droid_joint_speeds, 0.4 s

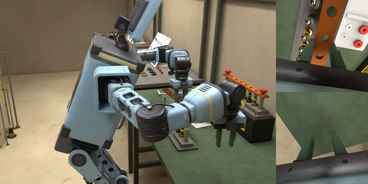R joints 112 79 -79 101 -88 101 -65, 436 -486 180, 0 1 -100, 100 -6 0, 38. L joints 114 14 -85 106 93 -96 16, 401 0 155, 0 1 -100, 97 23 0, 34. Torso joints 440. Base. Camera -1 -1346 731, 12 93 -36, 99 -13 0

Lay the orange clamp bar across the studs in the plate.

[0.00, 0.00, 0.00, 0.00, 0.00, 0.00, 0.00, 0.65, 0.01, -0.28, -0.01, -0.19, 0.00, 0.02, -0.16, 1.00, 0.000, 0.000, 0.000, 0.000]
